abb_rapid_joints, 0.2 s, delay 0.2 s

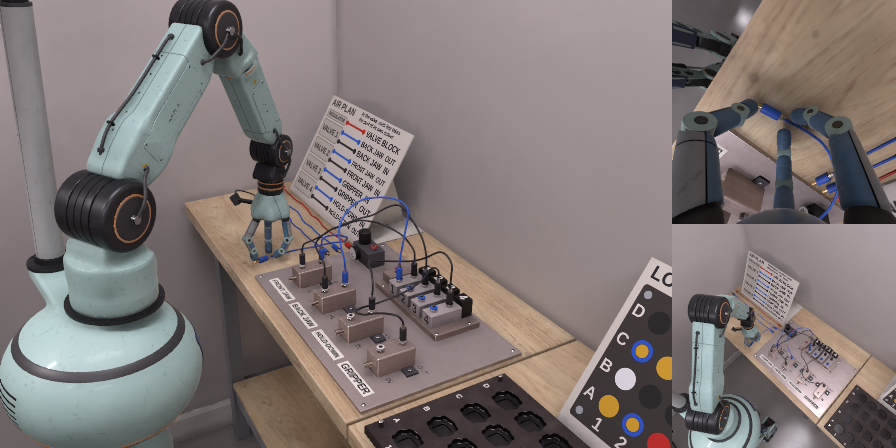R joints -25 39 110 0 32 20, 400 198 14, -9 0 -100, 99 7 -9, 35, tips 0 -41 147, 15 9 147, -15 9 146. Torso joints 318. Camera -279 -1015 755, 53 73 -44, 81 -59 -2
MoveAbsJ [-24.7,39.4,109.7,0.3,31.8,20.3], vmax, fine, tool0;
g_MoveTo 34.9;
Set_thumb [0.0,-41.4,146.5];
Set_index [15.4,8.5,146.7];
Set_middle [-15.1,8.8,146.3];
Set_torso [318.3];

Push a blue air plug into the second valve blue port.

MoveAbsJ [-24.8,39.9,109.7,0.2,31.5,20.0], vmax, fine, tool0;
g_MoveTo 35.0;
Set_thumb [0.0,-42.0,146.2];
Set_index [14.8,9.0,147.1];
Set_middle [-15.2,8.8,146.3];
